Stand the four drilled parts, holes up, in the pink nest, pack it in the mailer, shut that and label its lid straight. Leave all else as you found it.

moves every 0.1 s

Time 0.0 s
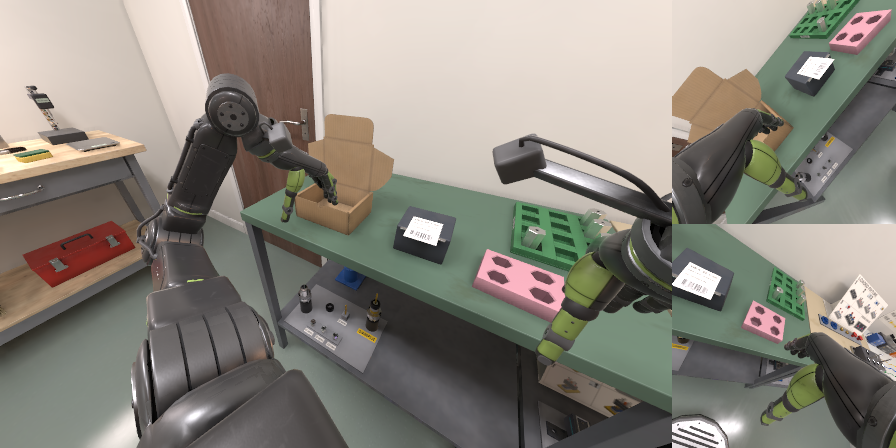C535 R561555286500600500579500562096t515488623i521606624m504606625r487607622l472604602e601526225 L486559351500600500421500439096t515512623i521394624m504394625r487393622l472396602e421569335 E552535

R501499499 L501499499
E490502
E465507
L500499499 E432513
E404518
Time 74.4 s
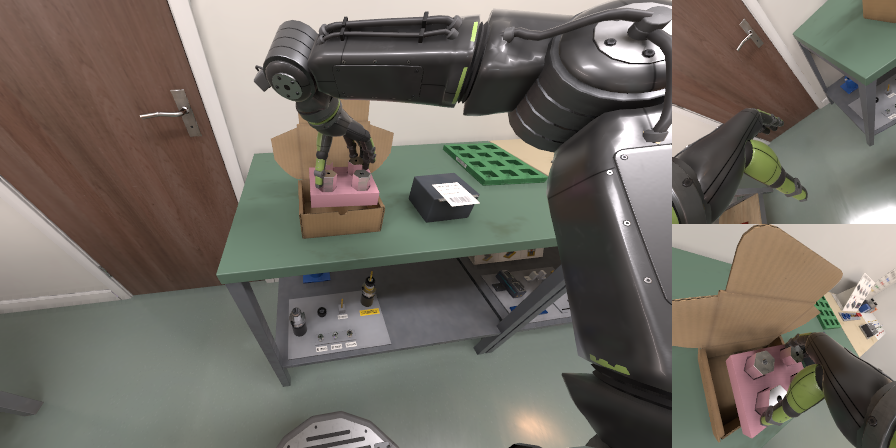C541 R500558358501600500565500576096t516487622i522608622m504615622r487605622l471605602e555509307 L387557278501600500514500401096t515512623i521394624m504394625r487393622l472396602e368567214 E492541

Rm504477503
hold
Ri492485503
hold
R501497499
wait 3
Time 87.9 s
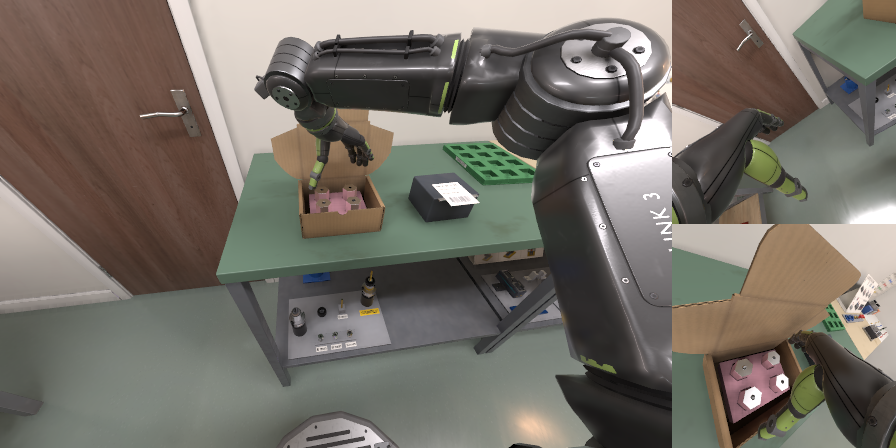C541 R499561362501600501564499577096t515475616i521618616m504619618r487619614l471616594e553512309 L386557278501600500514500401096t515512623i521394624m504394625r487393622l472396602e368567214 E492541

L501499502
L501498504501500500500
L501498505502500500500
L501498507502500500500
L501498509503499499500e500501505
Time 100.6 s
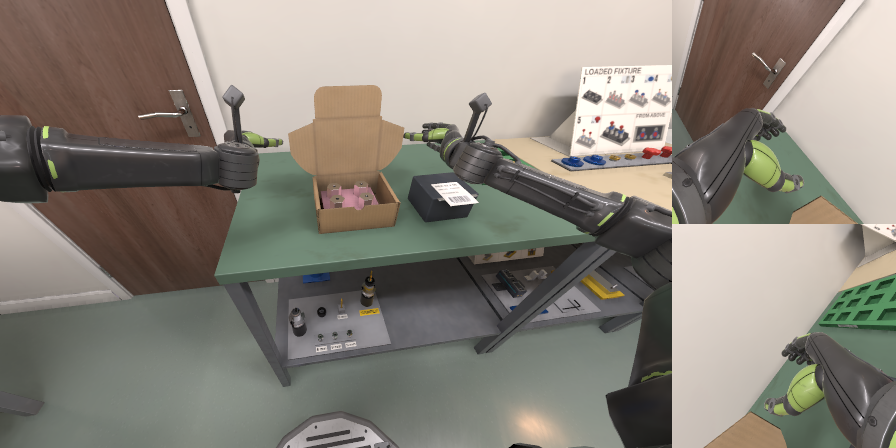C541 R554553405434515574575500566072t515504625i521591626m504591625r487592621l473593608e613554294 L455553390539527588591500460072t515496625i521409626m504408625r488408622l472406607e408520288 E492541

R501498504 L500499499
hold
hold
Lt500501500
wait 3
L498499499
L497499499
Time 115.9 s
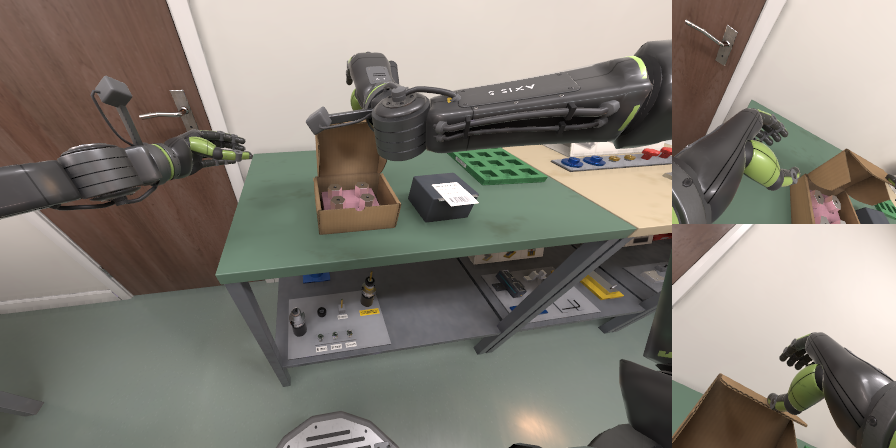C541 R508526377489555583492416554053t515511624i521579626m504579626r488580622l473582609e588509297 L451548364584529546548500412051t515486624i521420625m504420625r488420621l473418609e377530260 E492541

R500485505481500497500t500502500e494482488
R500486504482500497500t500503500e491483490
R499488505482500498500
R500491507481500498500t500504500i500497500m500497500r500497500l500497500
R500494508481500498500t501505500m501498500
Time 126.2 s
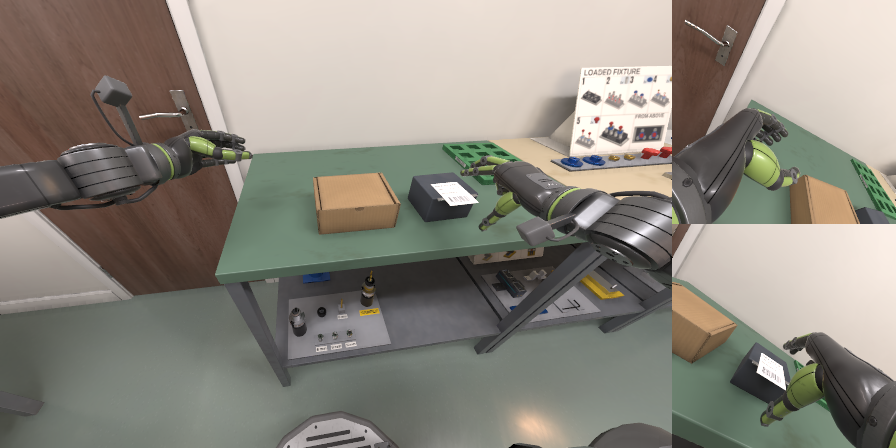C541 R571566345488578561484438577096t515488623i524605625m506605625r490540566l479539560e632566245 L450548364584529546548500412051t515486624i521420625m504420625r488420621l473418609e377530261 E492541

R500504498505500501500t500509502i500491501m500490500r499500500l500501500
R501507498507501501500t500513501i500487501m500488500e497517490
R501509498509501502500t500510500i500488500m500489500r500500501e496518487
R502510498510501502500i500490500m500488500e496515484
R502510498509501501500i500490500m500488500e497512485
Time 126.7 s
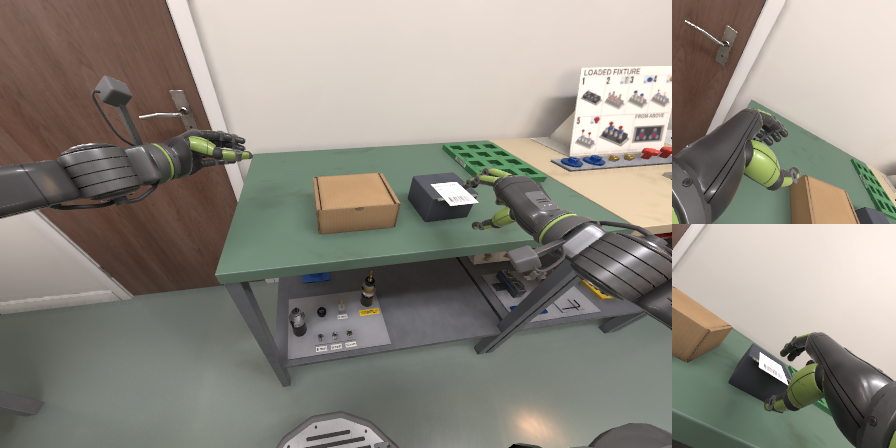C541 R572570345487568572488427567068t515504625i524587626m506587625r490540566l479539560e630573239 L450548364584529546548500412051t515486624i521420625m504420625r488420621l473418609e377530261 E492541

R501509500508501502500t500503498i500489500m500488500e496512490
R499508503507501502500t500509500i500490500m500488500e497509496
R498505509t500511500i500488500m500489500e500501506
R497503513502500500500t500511500i500494500m500495500e503492513
R496501515t500510500i500495500m500496500e505485517
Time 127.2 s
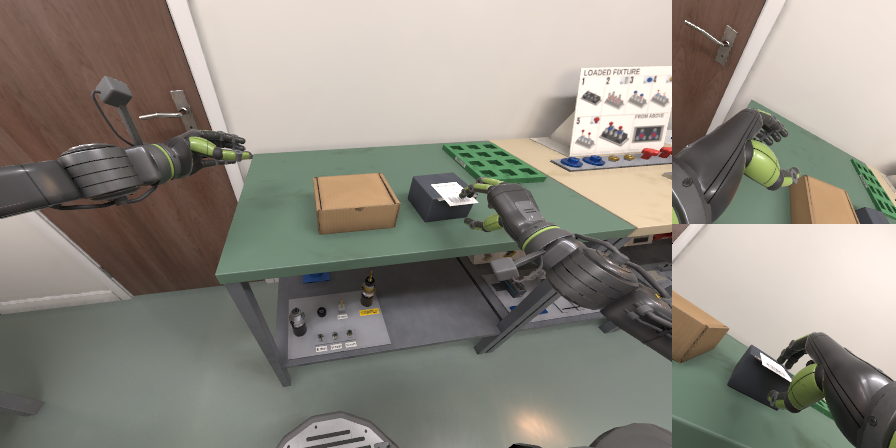C541 R572574349487561578490421560041t515516625i524572626m506572625r490540566l479539560e630575239 L450548364584529546548500412051t515486624i521420625m504420625r488420621l473418609e377530261 E492541

R497500513t500499500m500499500e504483516
R498499509t500503499i500495499m500496499r500500499l500500499e503486511
R499499505t500505500i500499500m501499500
Rt500506500
Rt500501500i500501500
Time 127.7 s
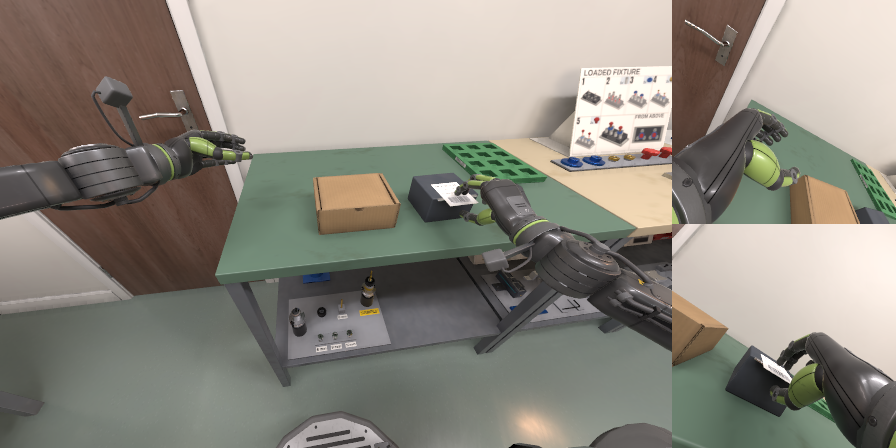C541 R571574353487561578490421560032t515522624i524569626m507569625r490540566l479539559e631570244 L450548364584529546548500412051t515486624i521420625m504420625r488420621l473418609e377530261 E492541

Rt500504499i500495499m500496499
Rt500504500i500495500m500496500r500500501
Rt500504500i500495500m500495500
Rt500503500i500496500m500496500
Rt500504500i500495500m500495500
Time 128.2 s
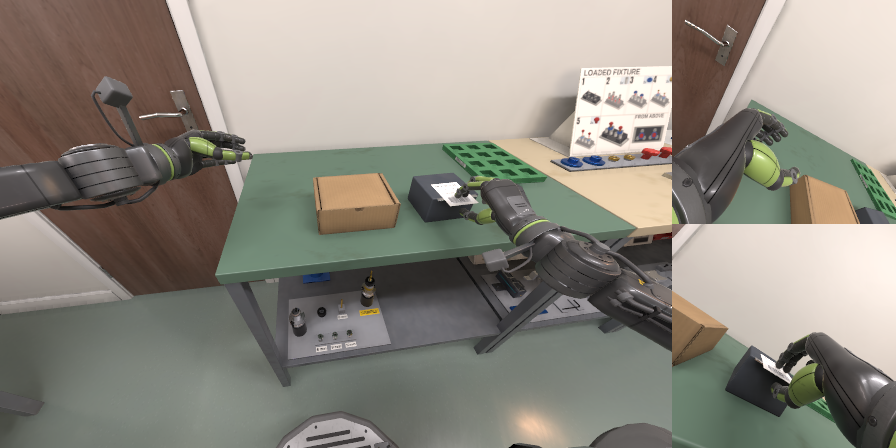C541 R571574353487561578490421560021t515527624i524562625m507563625r490540566l479539559e631570244 L450548364584529546548500412051t515486624i521420625m504420625r488420621l473418609e377530261 E492541

Ri500495500m500495500
Rt500504500i500495500m500495500
Rt500504500i500495500m500495500
Rt500504500i500495500m500495500
Rt499504500i500495500m500495500
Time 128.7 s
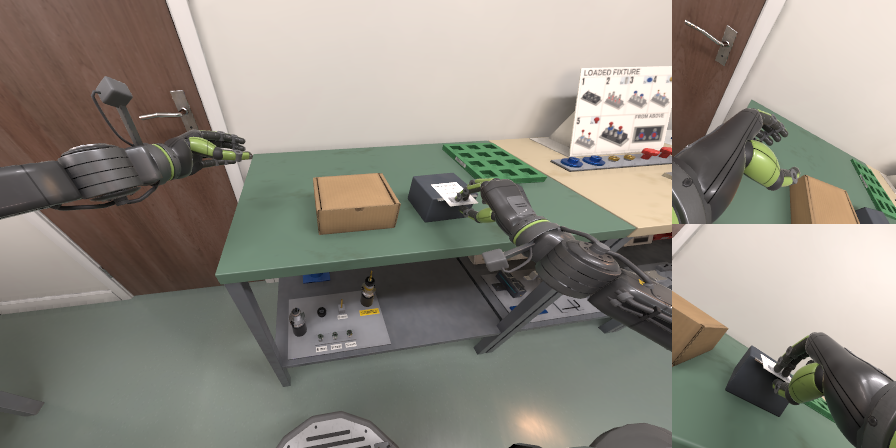C541 R571574353487561578490421560007t516533624i524555626m507555625r490540566l479539559e631570244 L450548364584529546548500412051t515486624i521420625m504420625r488420621l473418609e377530261 E492541

Rt499504500i500495500m500495500
Rt500504500i500499499m500500499
Rt500501500i499498499m499498499
Rt501505498i499496498m499496498r500500499
Rt501508497i499494498m499494498r500500497l500500498
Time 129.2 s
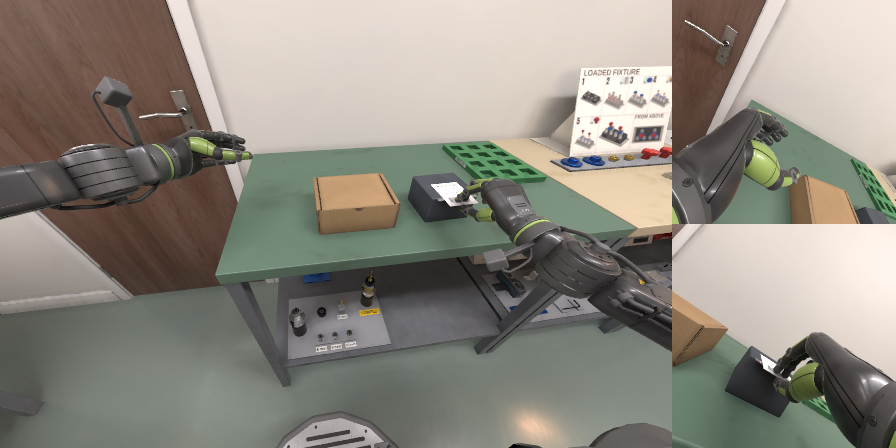C541 R571574353487561578490421560003t515535624i524552625m506554625r490540566l479539559e631570244 L450548364584529546548500412051t515486624i521420625m504420625r488420621l473418609e377530261 E492541

hold
Rt501509497i499495498m500494497r500500497l501500497
Rt501509497i498494498m500493497r500500497
R500499500t501509497r500500497l501501498
R499496500r500500497l500500498
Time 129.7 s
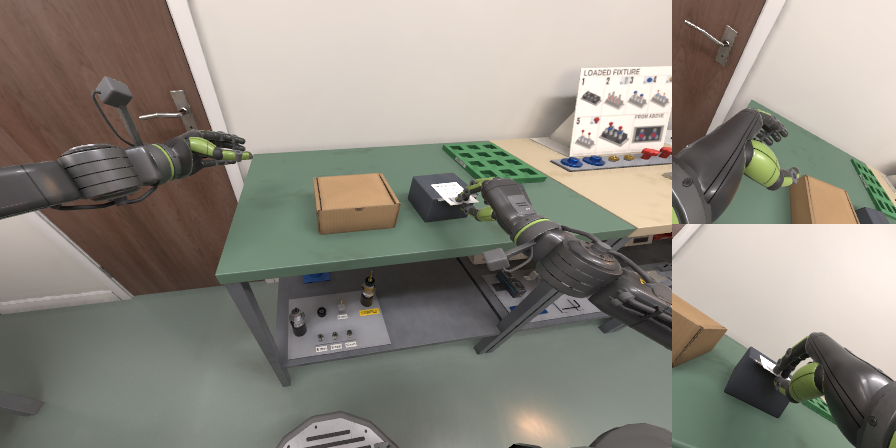C541 R571573353487561578490421560001t515537623i524552625m507553625r490540561l479540555e631570244 L450548364584529546548500412051t515486624i521420625m504420625r488420621l473418609e377530261 E492541

R500492499r500500497l500500498e502491500
R500486498l500500498e503488499
R500479495t500507498i499494498r500501498l500501498e502490498
R501473491
R500471490t500507498r500501498l500501498
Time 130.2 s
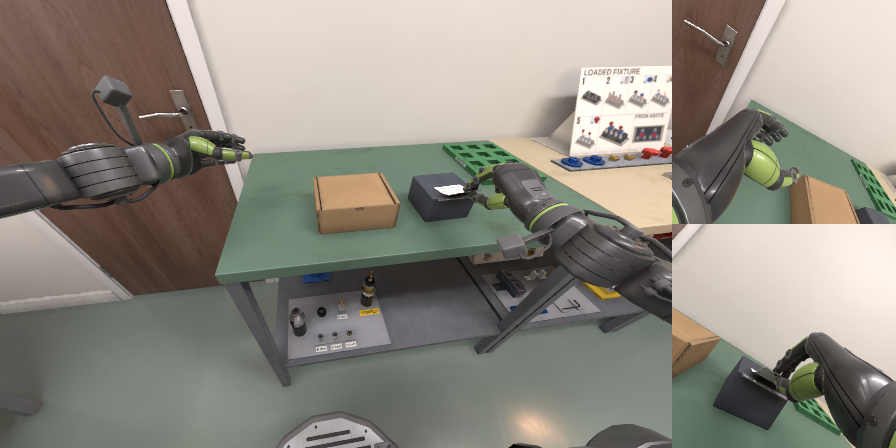C541 R571563350487561578490421560000t515538623i524549625m506550624r491541558l479541552e632565243 L450548364584529546548500412051t515486624i521420625m504420625r488420621l473418609e377530261 E492541

R498472492
R490475500501500500500t500508498r499501499l500501499
R479479509502500500500
R467484518502501500500
R459488524503501500500r500502499
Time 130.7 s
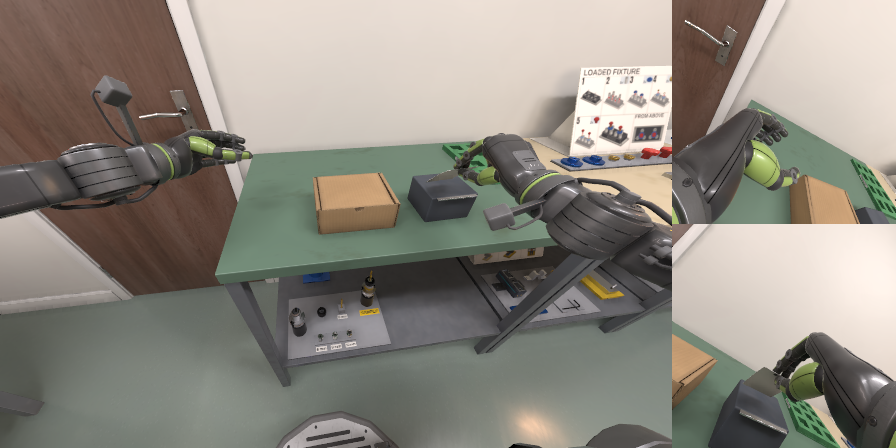C541 R561552355487559579490420559000t515539623i524550625m506551624r490542556l478542551e632556254 L450548364584529546548500412051t515486624i521420625m504420625r488420621l473418609e377530261 E492541

R455489526504501500500
R454491525503501501500
R453494518503501501500e471465553
R452498510503500500500e467471548
R450502502504500500500e462478547
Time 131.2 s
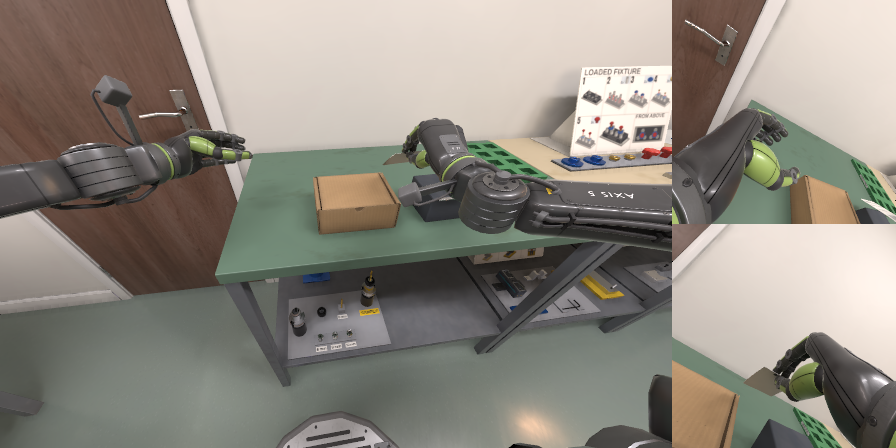C541 R536550365487555583491416554000t515539623i524550625m506551624r490543556l478542551e619536283 L450548364584529546548500412051t515486624i521420625m504420625r488420621l473418609e377530260 E492541

R449505497504501501500e458483546
R450507496503501501500e453489544
R452507496503501500500e453492539
R463506496e461494528
R476504497502500500500
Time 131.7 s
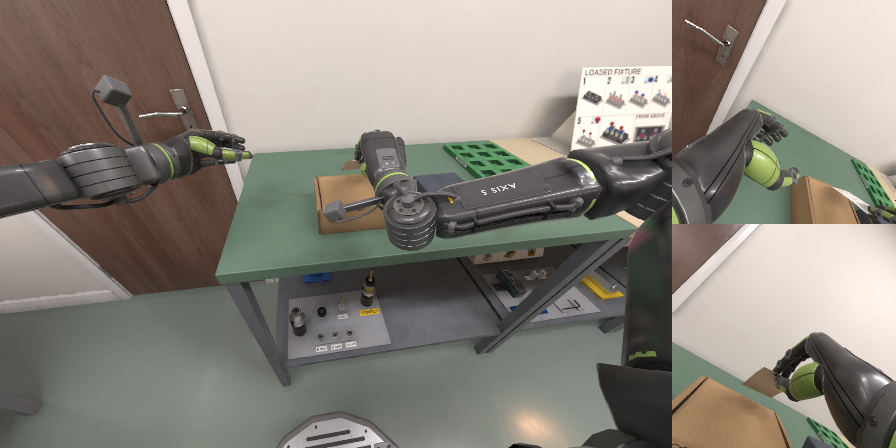C541 R512553363488550586493414550000t515539623i524550625m506551624r490543556l478542551e596530304 L451548364584529546548500412051t515486624i521420625m504420625r488420621l473418609e378530260 E492541

R489501498
hold
hold
hold
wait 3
R502499499
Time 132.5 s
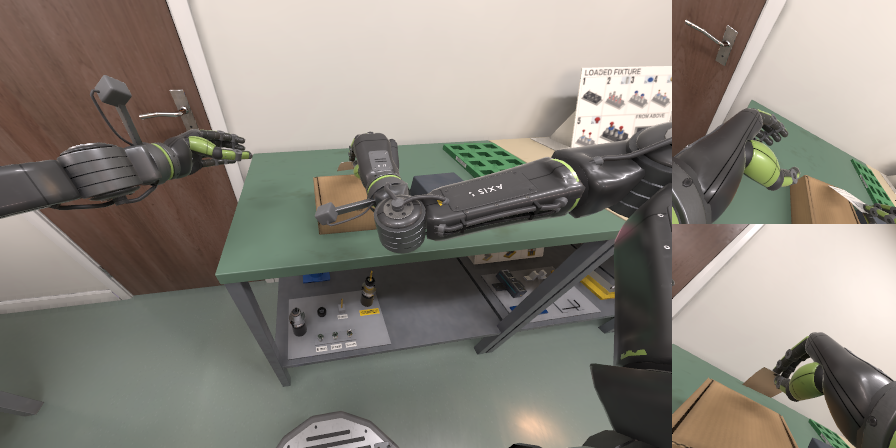C541 R510554363488550586493413549000t515539623i524550625m506551624r490543556l478542551e593530306 L450548364584529546548500412051t515486624i521420625m504420625r488420621l473418609e377530260 E492541

hold
hold
hold
R500502496500501501500
R500506493500501502500t499508497m499496499
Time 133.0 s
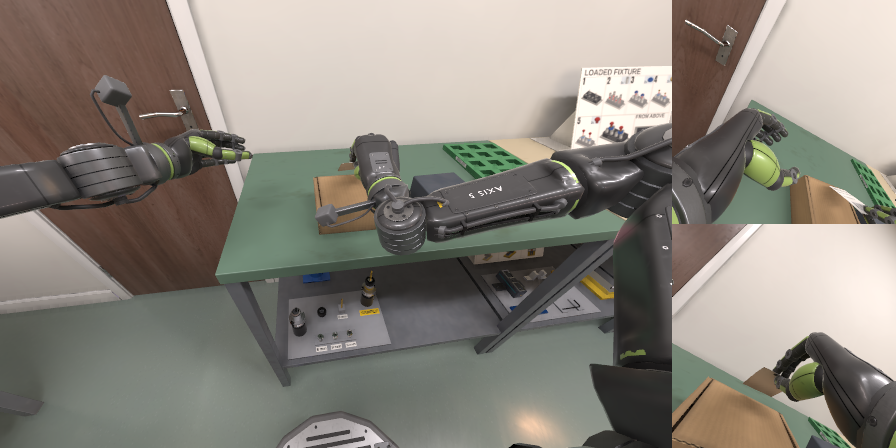C541 R511555362488550586494413549000t515539623i524550625m506551625r490543556l478542551e593530306 L450548364584529546548500412051t515486624i521420625m504420625r488420621l473418609e377530260 E492541

R500511492500501503500
R501515492499501503500
R501515492
R502513492e497504503
R502511493
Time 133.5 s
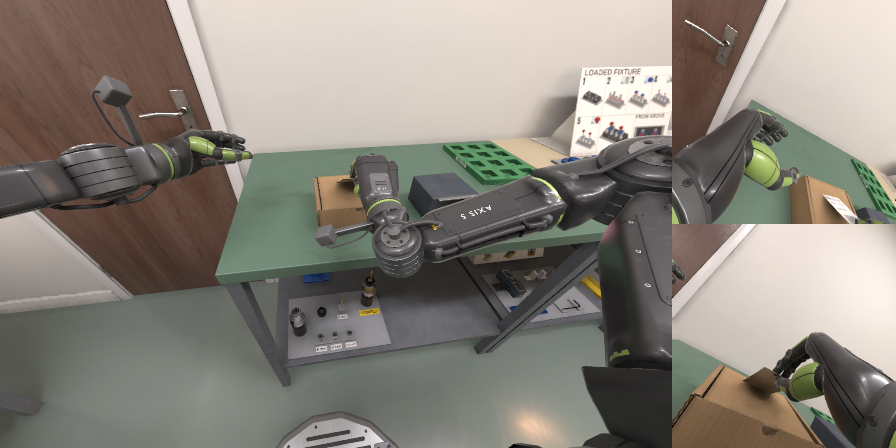C541 R511562358487550586497413550000t514539623i524549625m506551625r490543556l478542551e591535309 L451548364584529546548500412051t515486624i521420625m504420625r488420621l473418609e377530260 E492541

R502509493
R501510494
R501510494
R501510495
R501508496t500507498i499496499m500497498
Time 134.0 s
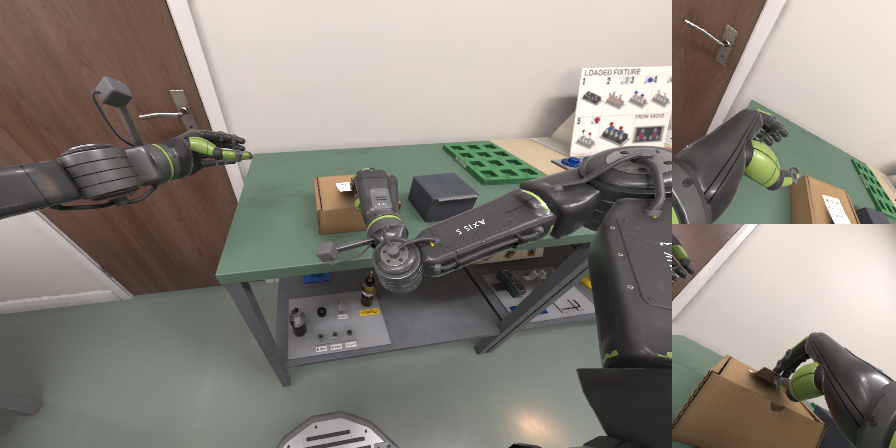C541 R511568356487550586497413550000t514539623i524549625m506551625r490543556l478542551e590538310 L450548364584529546548500412051t515486624i521420625m504420625r488420621l473418609e377530260 E492541

R501506498496500499500t500502500i500499500m500499500
R500502500492499498500t500499500i500501500m500501500e503492496
R500498503487499497500t500497500i501506501m500503500
R500495504484499496500t500500499i500500499m500500499
R500493505483499496500t500499500i500501500m500502500
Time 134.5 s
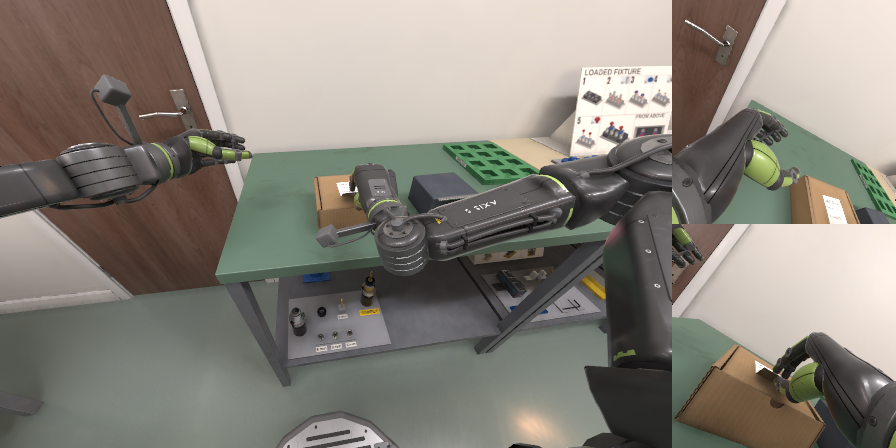C541 R511569357489567573492426567000t514537623i524552625m506552625r490543556l478542551e592534308 L450548364584529546548500412051t515486624i521420625m504420625r488420621l473418609e377530260 E492541

R500494505482499496500t500494500i500506499m500508500r500499501l500500501
R500495505482499497500t500484501i500515501m500515501r500498504l500498504e504484492
R500495504482499497500t500483500i500514500m500513500l500499503e503482492
R500497504482499497500t500486500r500499506l501498505
R500499504482499497500t500489500i500505500m500504500l500500503
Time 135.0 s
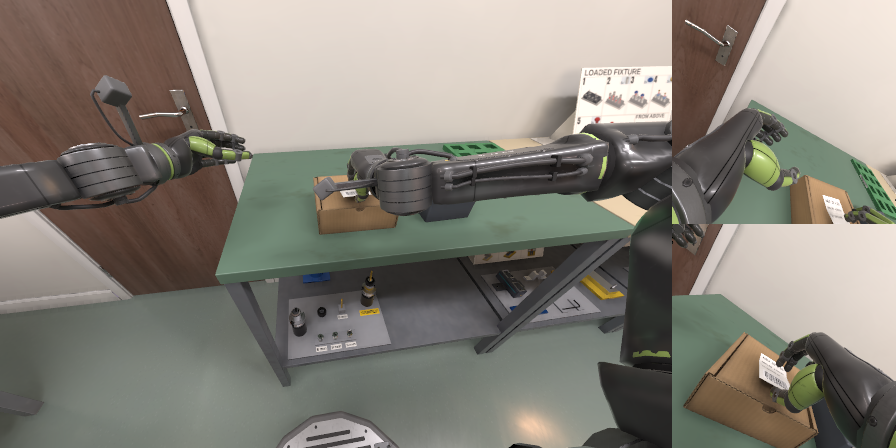C541 R511568359493588547487453587033t515519624i524567625m506567625r490541562l478540556e594526304 L451548364584529546548500412051t515486624i521420625m504420625r488420621l473418609e377530260 E492541

R500500504482500497500t500492500i500504500m500503500r500500504l500500503
R500500504482500498500r500500502l500500502
R500501503482500498500t500497500r500500502
R499502503483500497500t500499500i500503500m500503500e489493503
R500504503483500497500t500507500r500499501l501500501
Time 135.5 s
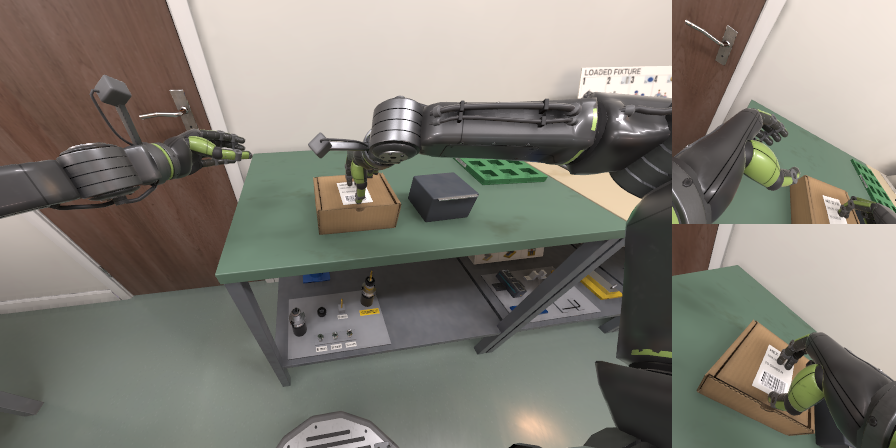C541 R511569360498599515485485598043t515514624i524571625m506571625r490541565l478540558e590523305 L450548364584529546548500412051t515486624i521420625m504420625r488420621l473418609e377530260 E492541

R500505502483500498500t500500501i500510500m500510500r500499501
R501504501486500498500t500494500i500513500m500513500
R501502501491500499500t500496500i500506500m500506500
R500500504496500500500t500487500i500513500m500513500
R500500506t500496500i500505500m500505500
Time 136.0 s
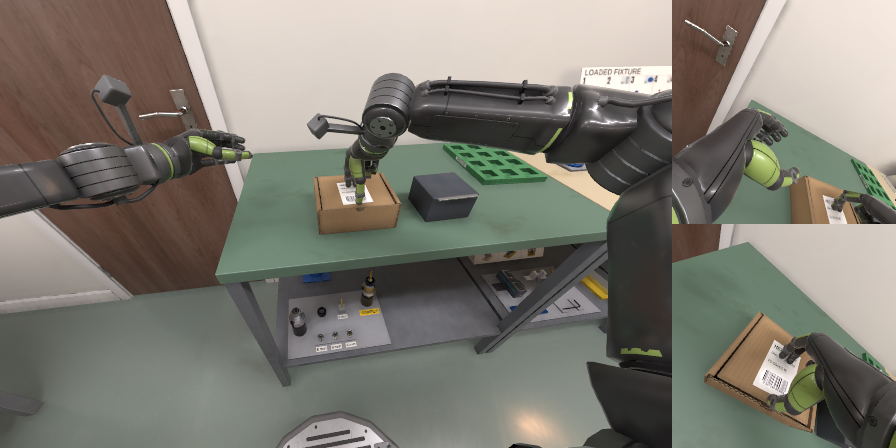C541 R510571361500600497485503599065t515507625i524587626m506586625r490540566l479540559e586523307 L451548364584529546548500412051t515486624i521420625m504420625r488420621l473418609e377530260 E492541

R500500506t500489500i499513500m500515500
R500500504i499509500m501513500
R500501502m501513500
Ri500501500
R501501500i500498500m500505500
hold
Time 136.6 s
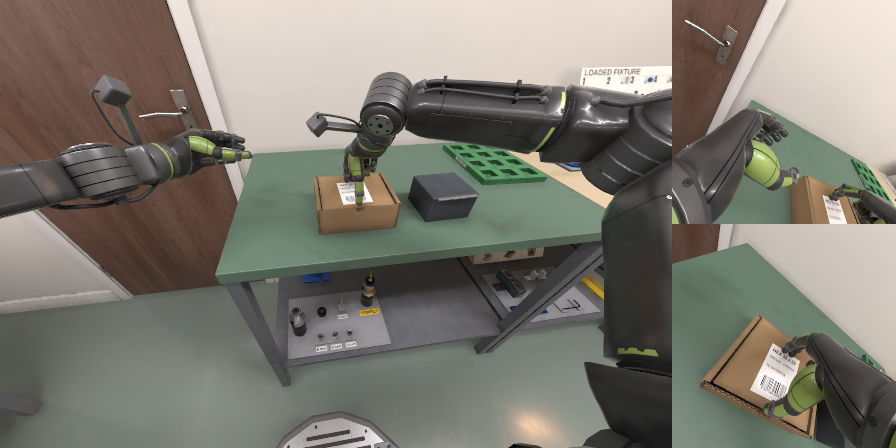C541 R510571363500600497485503599084t515498624i523595626m507599625r490540566l479540559e585523308 L450548364584529546548500412051t515486624i521420625m504420625r488420621l473418609e377530260 E492541

Rm500502500
R501502500501500500500
R501504500503500500500t500505500i500496500m500496501
R501503499503500500500m500495501
R502503496502500500500t500510500i500490500m500489501
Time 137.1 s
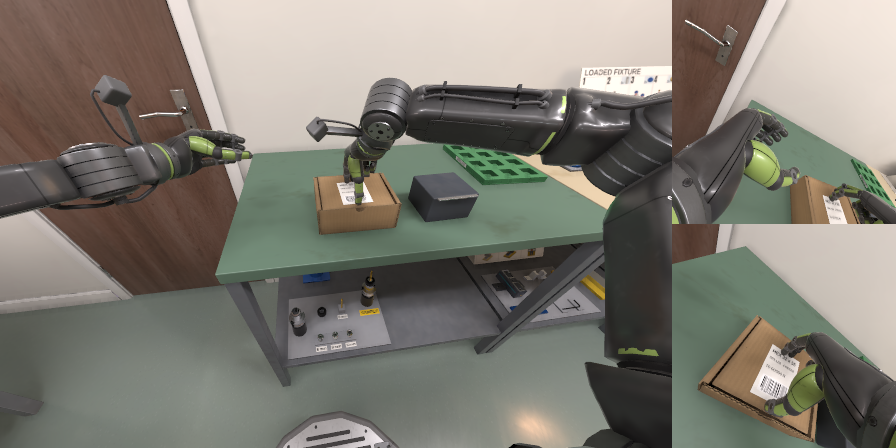C541 R510571363500600502485498599077t515503624i523592625m507598625r490540566l479540559e585523308 L451548364584529546548500412051t515486624i521420625m504420625r488420621l473418609e377530260 E492541

R502503493t500505500i500495500m500488500
R502502491t500509500i500491500m500499500
R502502490t500501500i501500500m500499500
R502502491t500504500i500499500m500498500r500501498l500500499
R502502491t500503500i500499500m499495500r500500497l500500497
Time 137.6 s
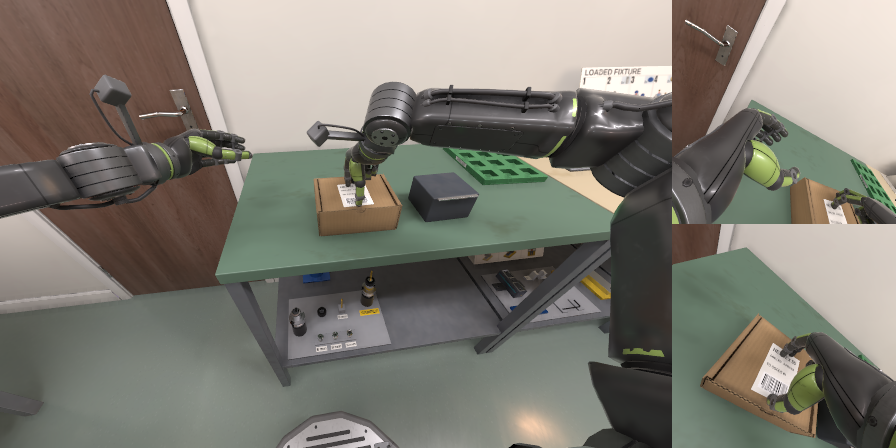C541 R510571360500600503485497599067t515511624i524587625m507598625r490540565l479540558e587523307 L451548364584529546548500412051t515486624i521420625m504420625r488420621l473418609e377530260 E492541

R502502491r500500497
R502502491t500506500i500495500m500492501r500500497l500500498
R502502491i500494500r500500497l500501498
R502502491t500508499i500493500m500492500r500500497l501501498
R502502492t500504499m500493500r500500497l501501498
